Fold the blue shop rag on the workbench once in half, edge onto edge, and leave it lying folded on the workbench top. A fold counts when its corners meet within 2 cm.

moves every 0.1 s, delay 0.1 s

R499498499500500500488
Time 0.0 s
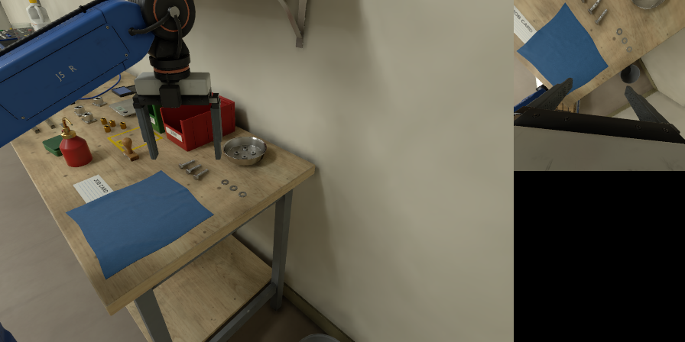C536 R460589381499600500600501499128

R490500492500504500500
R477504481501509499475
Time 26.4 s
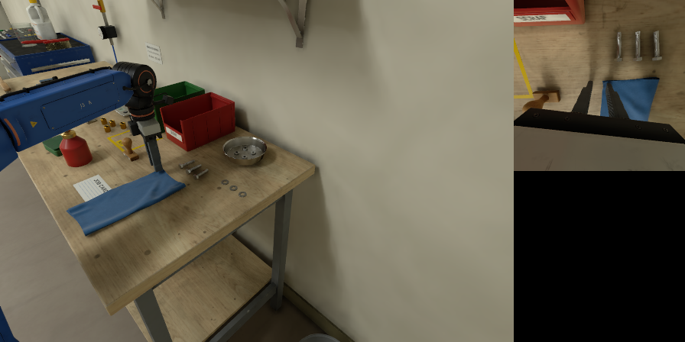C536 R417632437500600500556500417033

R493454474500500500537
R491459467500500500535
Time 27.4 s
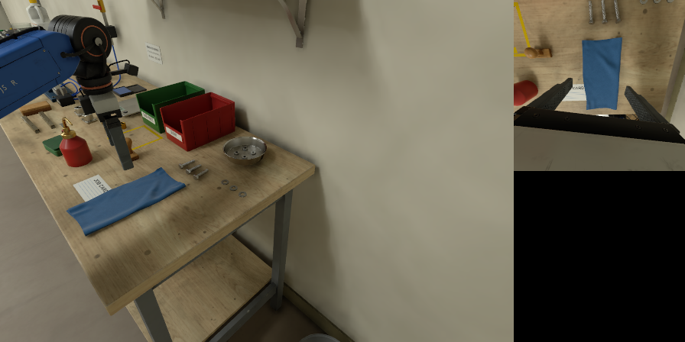C536 R409605407500600501556500417128

hold
hold
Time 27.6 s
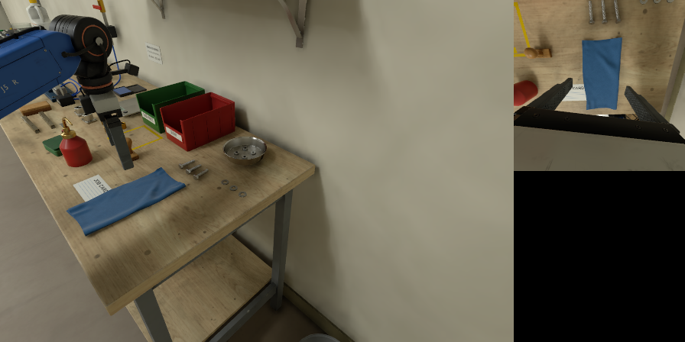C536 R409605408500600500556500417128

hold
hold
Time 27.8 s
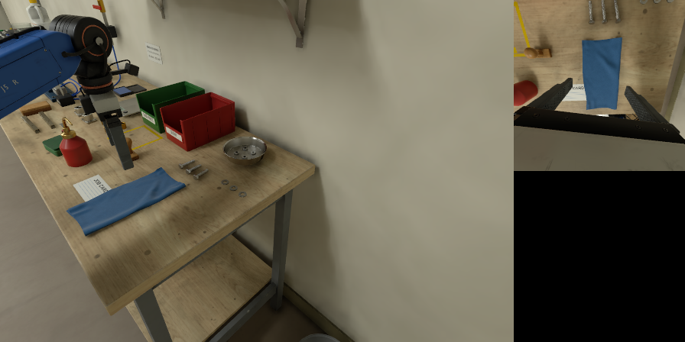C536 R409605408500600500556500417128

hold
hold
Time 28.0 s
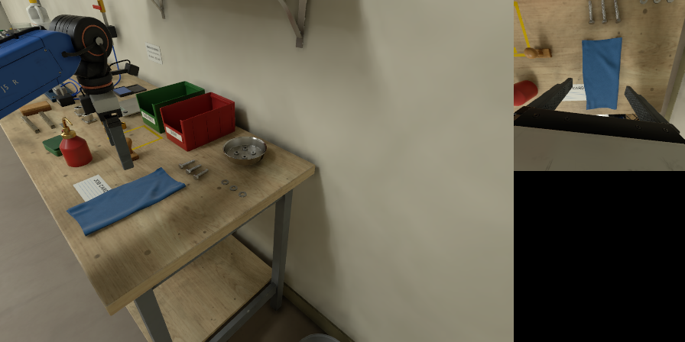C536 R409605408500600500556500417128

hold
hold
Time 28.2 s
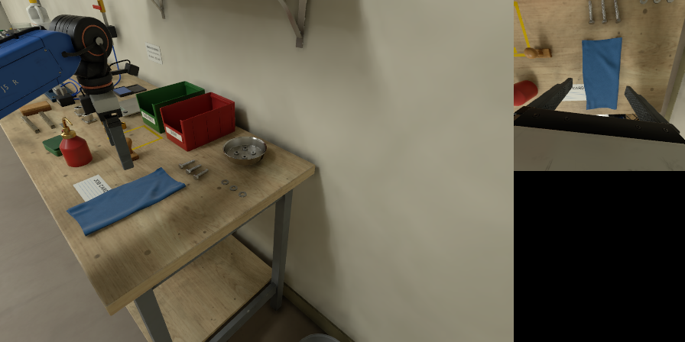C536 R409605408500600500556500417128

done
